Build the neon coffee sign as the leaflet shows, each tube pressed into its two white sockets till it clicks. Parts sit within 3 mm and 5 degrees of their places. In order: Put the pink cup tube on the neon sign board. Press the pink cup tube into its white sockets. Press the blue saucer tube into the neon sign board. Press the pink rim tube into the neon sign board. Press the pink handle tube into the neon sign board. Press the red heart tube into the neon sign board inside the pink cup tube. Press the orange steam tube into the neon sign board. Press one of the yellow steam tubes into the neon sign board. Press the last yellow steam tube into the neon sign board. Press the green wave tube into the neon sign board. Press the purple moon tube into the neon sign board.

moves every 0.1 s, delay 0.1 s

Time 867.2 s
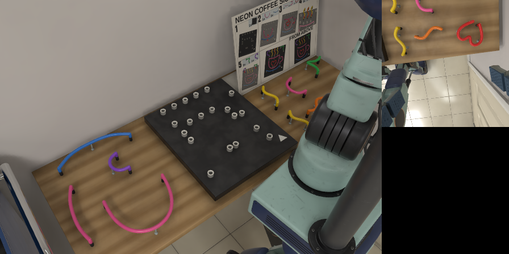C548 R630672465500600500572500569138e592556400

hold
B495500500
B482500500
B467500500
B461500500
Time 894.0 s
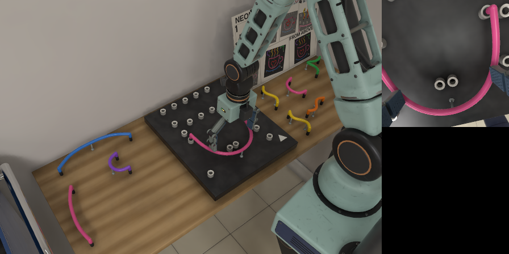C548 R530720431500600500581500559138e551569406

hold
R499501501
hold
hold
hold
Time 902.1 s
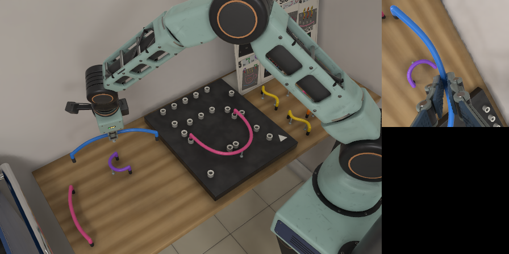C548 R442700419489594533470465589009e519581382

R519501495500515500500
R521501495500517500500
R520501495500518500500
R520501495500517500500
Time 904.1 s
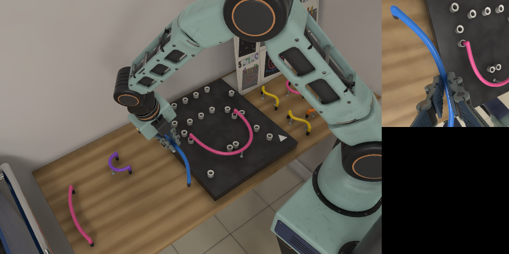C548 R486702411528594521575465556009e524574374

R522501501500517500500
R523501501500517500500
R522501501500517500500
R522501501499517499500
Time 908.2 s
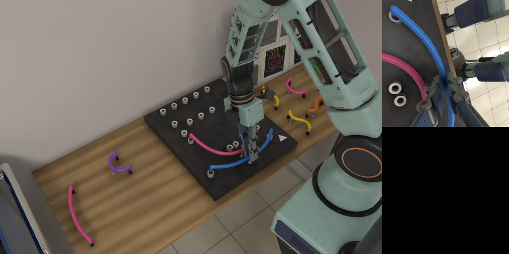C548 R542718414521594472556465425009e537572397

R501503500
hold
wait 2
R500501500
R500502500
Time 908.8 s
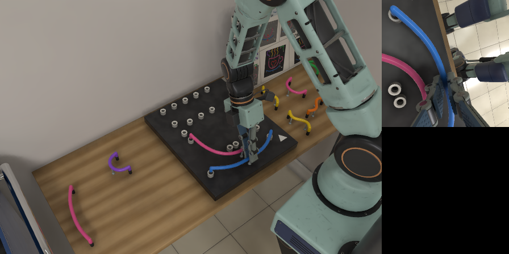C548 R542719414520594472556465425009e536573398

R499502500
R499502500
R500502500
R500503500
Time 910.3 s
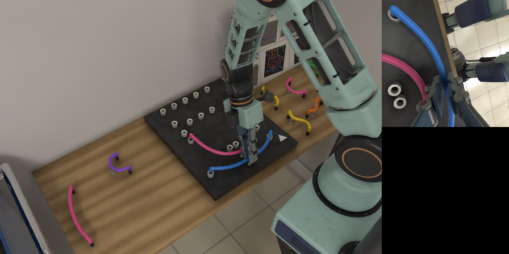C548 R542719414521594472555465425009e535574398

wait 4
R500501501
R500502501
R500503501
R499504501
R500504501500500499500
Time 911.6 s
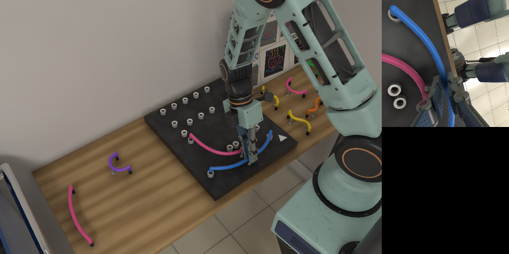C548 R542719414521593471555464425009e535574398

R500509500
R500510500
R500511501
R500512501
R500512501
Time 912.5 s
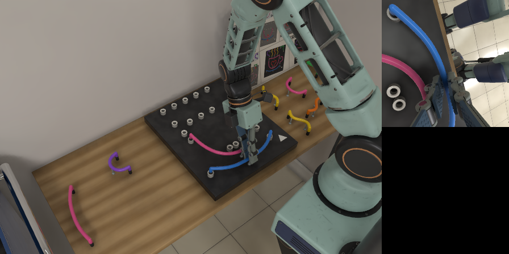C548 R542720414522593470555463425010e534576399

R500508502
R500505502
R499503502
R499500501
R499499501
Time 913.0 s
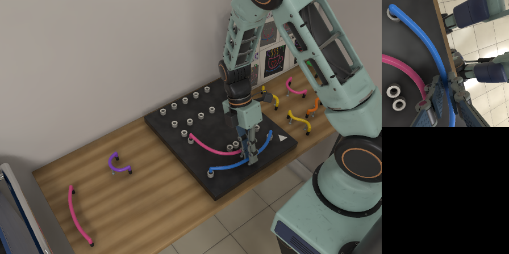C548 R542720414522593470555463425010e534576399

R500498501
hold
hold
hold
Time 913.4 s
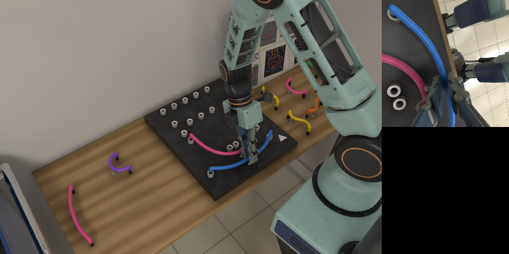C548 R542719414522593471555464425009e535575398

R500501499
hold
hold
R501501499503500502500
R501500498506500505500
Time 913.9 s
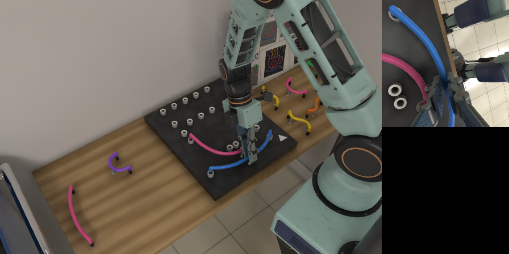C548 R542719414521593471555464425009e535575398

R501498498
R500497499501500501500
R500497500
R500496499
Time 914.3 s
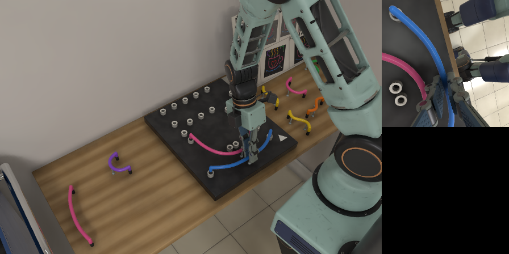C548 R542719414517596477557471423009e538571396

R500496499
R500497499
R500498499
hold
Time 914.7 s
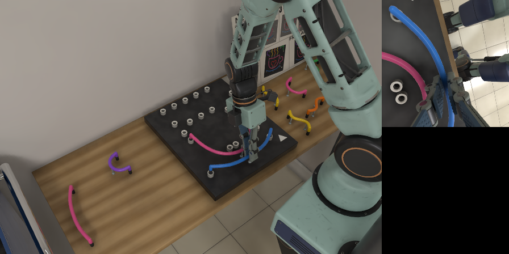C548 R542717414517596477557471423009e538570395

hold
hold
R501501499501500501500
R501503499503500503500
R501504499504500503500
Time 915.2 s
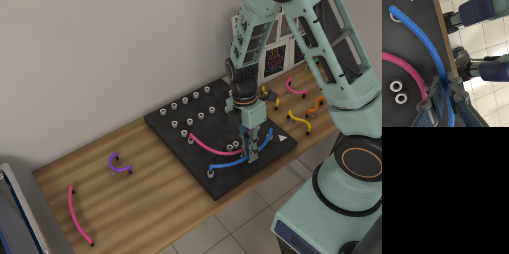C548 R542717413517596477557472423009e539570395

R501504499
R500504500
hold
R500503500
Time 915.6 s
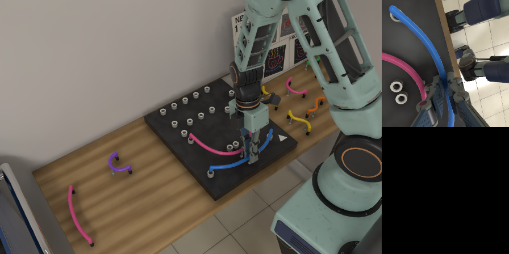C548 R542719413514597481558477422009e540569395

R500503500
R500503500
R501503500
R501504501
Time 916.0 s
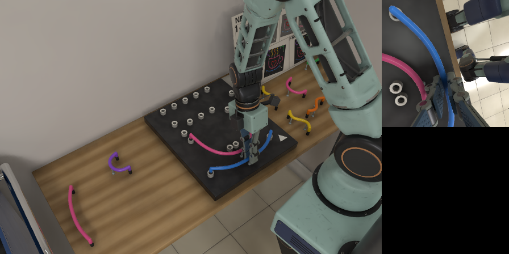C548 R542720413514597481558476422009e539570396

R501505500
R501506500
R501507500
R501509500
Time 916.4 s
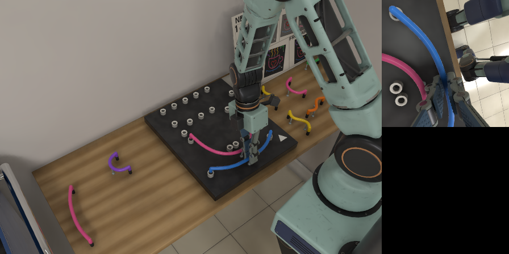C548 R542720413514597481558476422009e539570396

R501510500
R501510500
R501510500
R501510500
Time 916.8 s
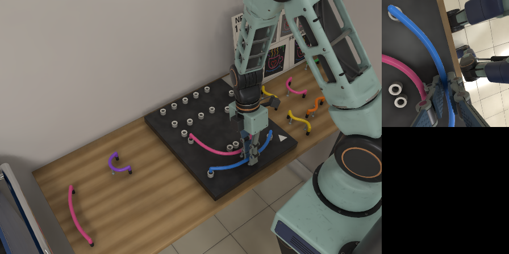C548 R542721413514597481558477422010e539571397

R500510500
R500510500
R500510500
hold
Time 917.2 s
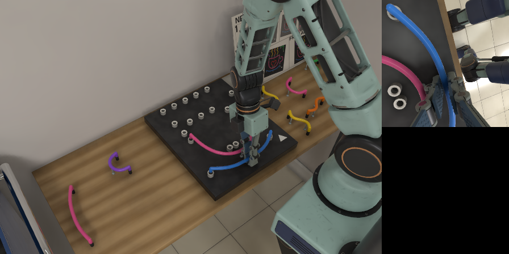C548 R542722413513597482558477422010e539572398

R500509501
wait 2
R500506500
R500504500
R500503500
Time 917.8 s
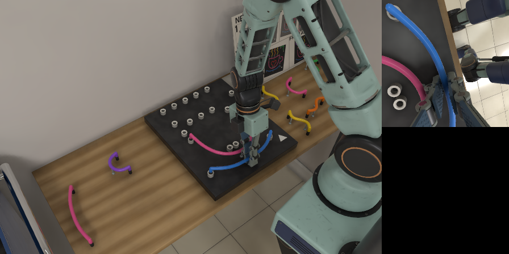C548 R542723413513597482558478422010e538572398

R500501501499500499506
hold
R500500500
hold
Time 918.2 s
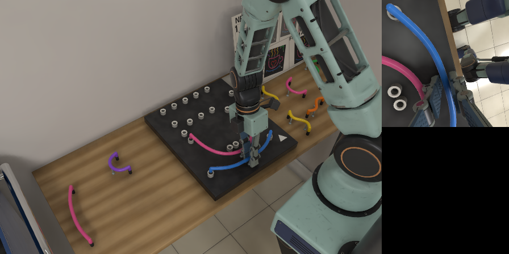C548 R542723413514597481558477422016e538572398

hold
R499495502
R498488503
R497483503
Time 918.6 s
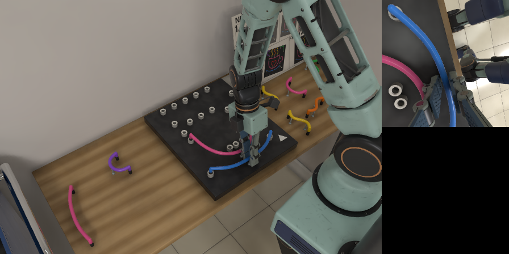C548 R542721414514597481558476422016e538571397

R497482502
R497480503
R497480504
R499488502
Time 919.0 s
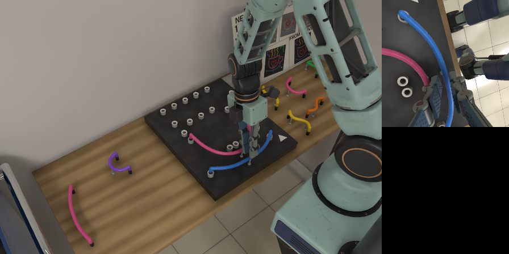C548 R541712415514597481558477422016e542566392

R500496501
hold
hold
R493499497500497500500
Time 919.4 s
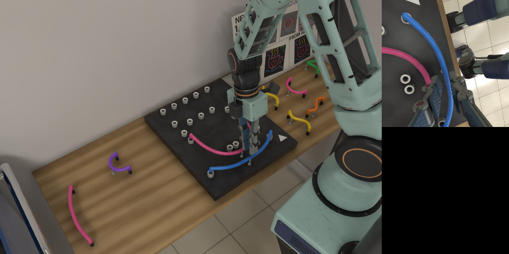C548 R541710415514597481558476422016e543565390

R485496493501493501503
R477494489502488502500
R471492485502485503500
R467492484502483503500
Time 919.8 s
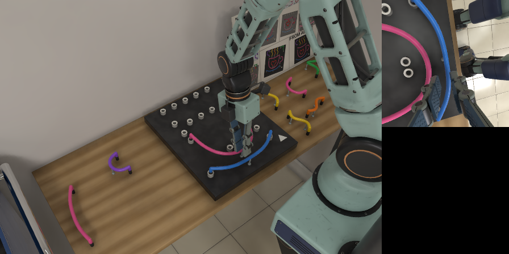C548 R533708412514598485568479430019e543564386

R466492484502483504500
R466493485502483504500
R466494486502484503500
R464495486502483503500
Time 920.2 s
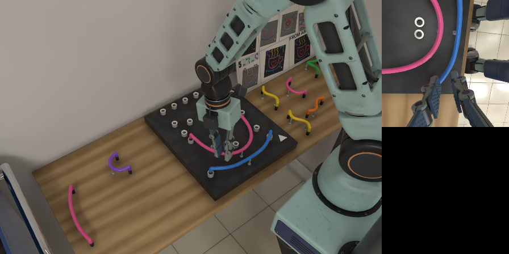C548 R518705405512599491585485449019e542562378

R463496485502483504503
R461497484502484504500
R458499483501485503500
R457502484500485502500
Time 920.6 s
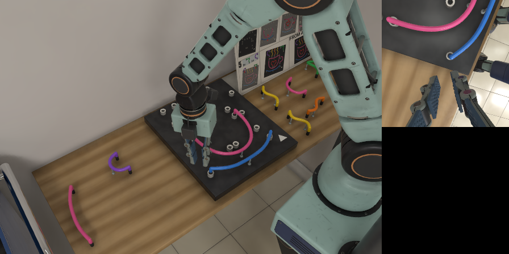C548 R502703398509600497595490471022e539562373

R456503484500485502500
R456502485500486502500
R456501487500487502500
R456501488499487503500
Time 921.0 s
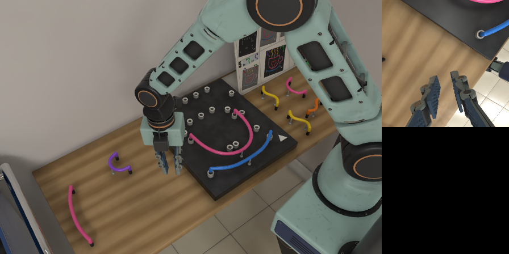C548 R483704392508600499599492493022e531567370

R457501486499487503500
R456502487500487502500
R454503488500487502500
R455504489500487502500
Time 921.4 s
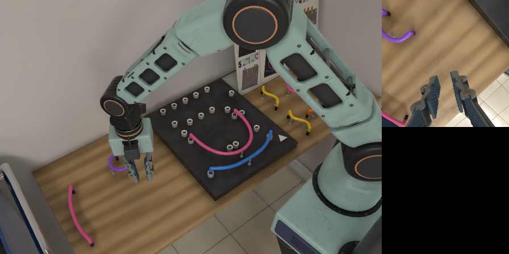C548 R464705386506600500599495513022e523574369

R456504489500487503503
R456505488500487503500
R455505487499487502500
R455506485499487502500
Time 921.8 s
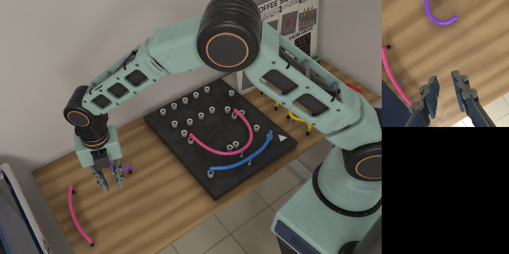C548 R444707381503600500595497532025e513584368

R456507483500487503500
R459513480500491502500
R463519481500496502500
R471520486
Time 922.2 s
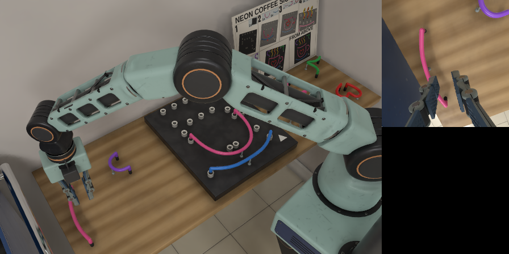C548 R426711373502600500589499546025e504599367

R480515492
R489508497500500501500
hold
hold
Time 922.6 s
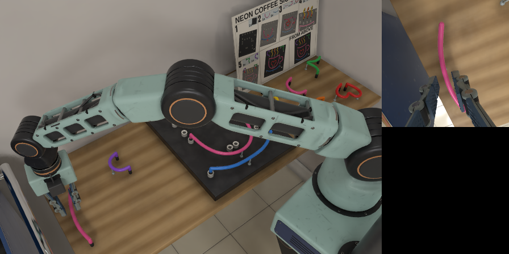C548 R418717370501600500588499547025e498612364

hold
hold
R501503501
R501507501500500500496
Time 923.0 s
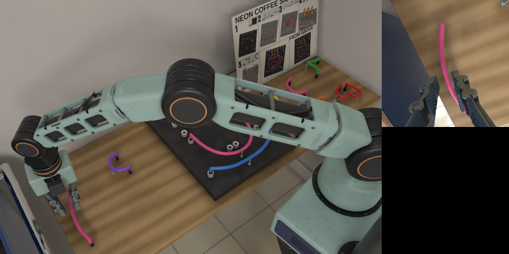C548 R418717370500600500588500547025e498611365

R501512501
R501515501500501501500
R501517501
R501516500
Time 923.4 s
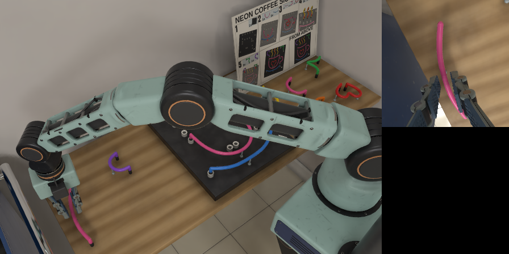C548 R419722370500600500589500546021e498613365

R500513500
R500508500
R500504500
hold
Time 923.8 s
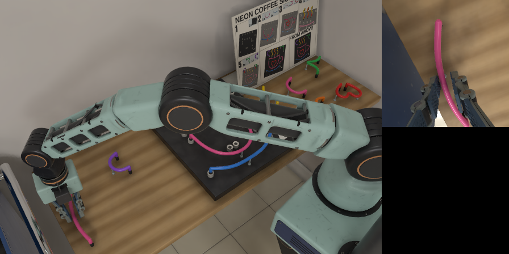C548 R419727370500600500589500546021e497616365

R500500500
hold
R500500500500500500486
hold
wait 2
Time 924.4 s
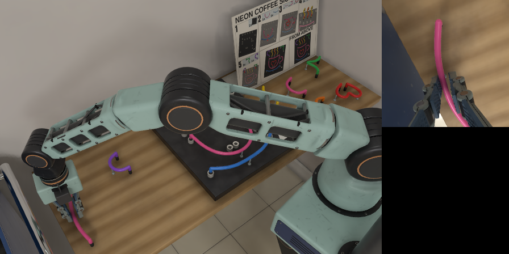C548 R419727370500600500589500546010e497616365

hold
hold
R500500500500500500497
hold
hold
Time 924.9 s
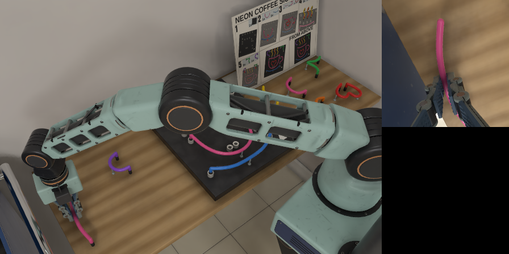C548 R419727370500600500589500546008e497616365

hold
R501491500
R503480500500499500500
R507471504500498500500
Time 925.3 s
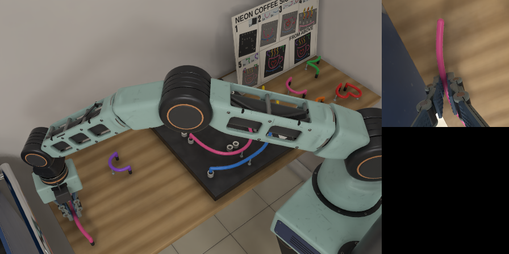C548 R419724370499600500589500546008e497615365

R511468509500495500500
R517470515500490500500
R523476519500486499500
R528483522500485499500
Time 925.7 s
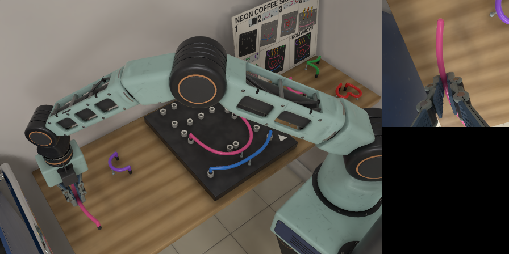C548 R425712375499600500583501556008e502602367

R532488524500486499500
R534491524500487499500
R534493524500487499500
R534495526500486499500
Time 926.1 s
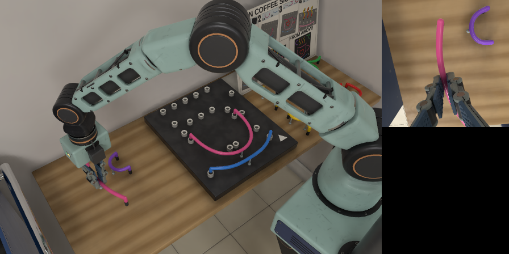C548 R439707385499600500569500572008e510589374

R532496527500485500500
R531497528500484499500
R532498527500483499500
R531500526500483499500
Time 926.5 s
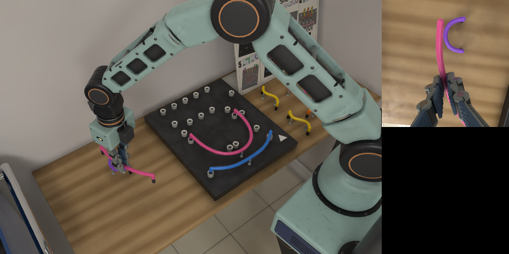C548 R453705397499600500551500586008e519580382

R532501526499483499500
R532501528499482499500
R532500531500482500500
R533500531500483500500
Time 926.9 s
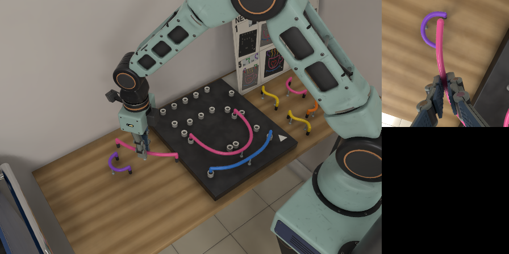C548 R467705409499600499526501597008e528576390

R534499528500483499500
R534500529500482499500
R532499529500482500500
R532500530500483500500
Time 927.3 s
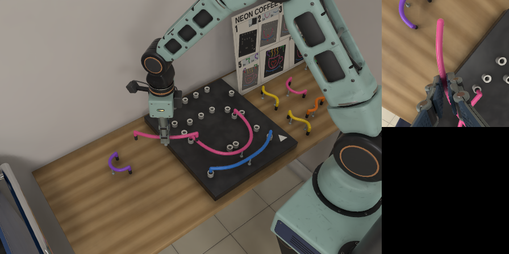C548 R481705422500600499499501600008e537573398

R531500528500483499500
R530501527500482499500
R530500527500482500500
R528500526500483500500
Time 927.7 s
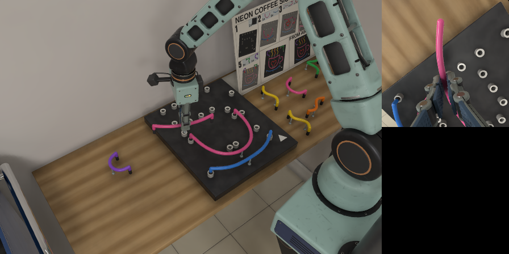C548 R495705435500600499473501596008e547572405

R527500526500482500500e523501516
R525500524500482500500e522502516
R524501523500483500500
R520511520501488500500
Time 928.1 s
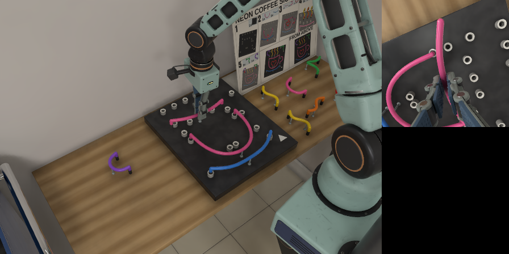C548 R506705446500600499448501585008e556572412

R516521517501494500500
R512523512500498499500
R508519507
R505512503
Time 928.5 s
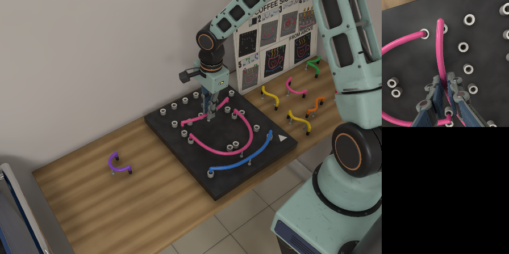C548 R513713452501600499441501580008e559576419

hold
hold
hold
R500500500500499501500
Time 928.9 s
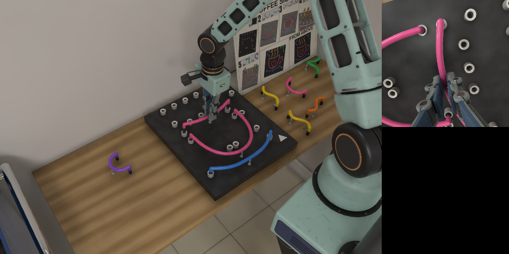C548 R513715453501600499441501581008e559578420

R499501500
R499502499501500501500
R499504499
R500505500
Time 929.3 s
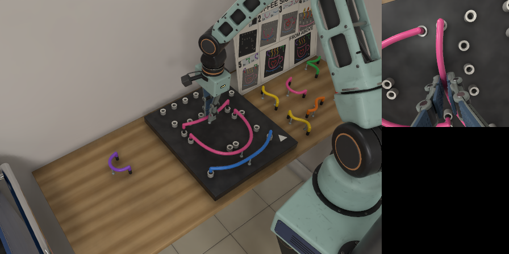C548 R513716452499600500440500580008e559578420

R500505501
R500505500
R499504499
R499504499
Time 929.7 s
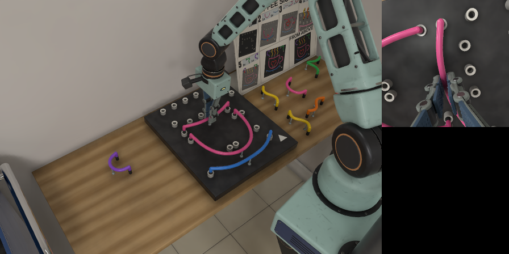C548 R513718452499600500440500580008e558579421

R499503500
R499503500
R500502500
R500503500
